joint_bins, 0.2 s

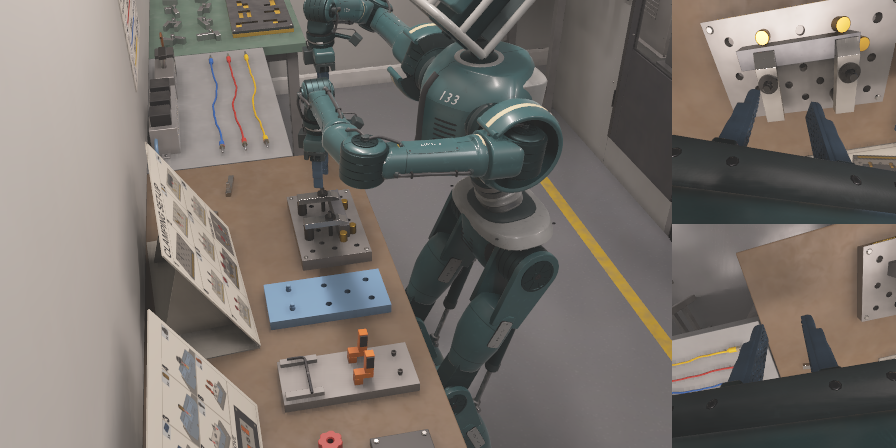R joints 114 91 -86 134 -70 110 -125, 267 -349 227, 0 0 -100, 15 99 0, 35. L joints 95 -2 -90 93 95 -89 65, 354 -102 139, 0 -1 -100, 49 87 0, 48. Torso joints 424. Base. Camera 776 1389 1108, -24 -78 -58, -95 31 -3

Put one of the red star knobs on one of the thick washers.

128 129 128 128 128 128 127 82 130 154 132 144 132 122 131 135 128 128 128 128
